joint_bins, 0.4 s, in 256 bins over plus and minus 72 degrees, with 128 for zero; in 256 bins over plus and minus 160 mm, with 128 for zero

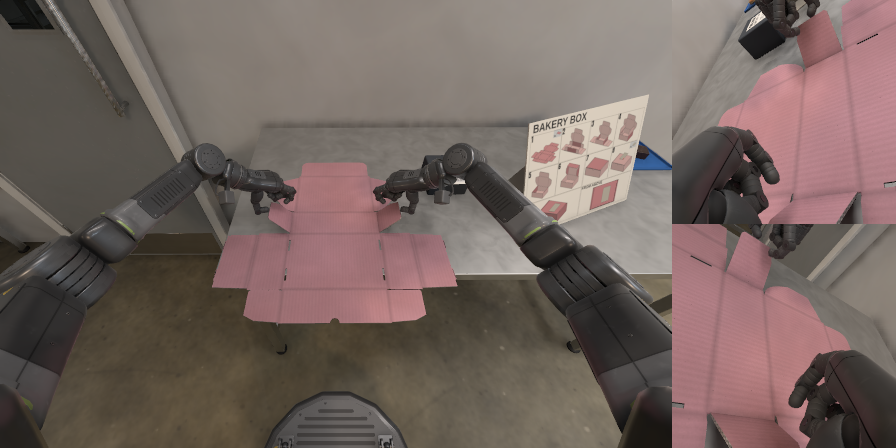R joints 58 29 -50 62 87 -63 -51, 597 -154 859, 5 10 -99, 41 90 12, 26, tips 16 19 106, 16 75 108, 6 44 74, -10 40 66, -21 39 60. L joints 62 33 -60 63 95 -58 -51, 595 160 861, 5 -11 -99, -42 90 -12, 26, tips 16 -19 106, 16 -75 108, 6 -44 74, -10 -40 66, -22 -39 60. Torso joints 309. Base. Head 0 48. Camera 85 0 1397, 65 0 -76, 0 -100 0

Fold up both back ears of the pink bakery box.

128 128 128 129 128 128 128 65 128 128 128 128 128 128 128 128 128 128 128 128 128 128 128 128 128 128 128 128 128 128 64 128 128 128 128 128 128 128 128 128 128 128 128 128 128 128 128 128 128 128 128 128
